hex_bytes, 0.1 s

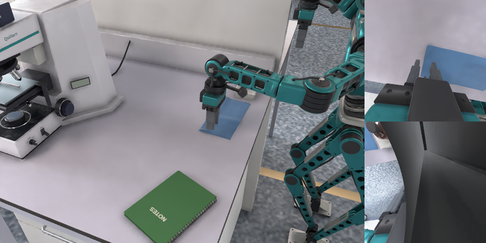R 456 507 1188, 0 100 0, 39 0 92, 94. L 97 670 874, -3 100 -7, 41 8 91, 28. Camera 716, 0 60 80, 100 1 0

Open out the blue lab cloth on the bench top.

8008008008008008000007EA84F75380A7FA83CB27
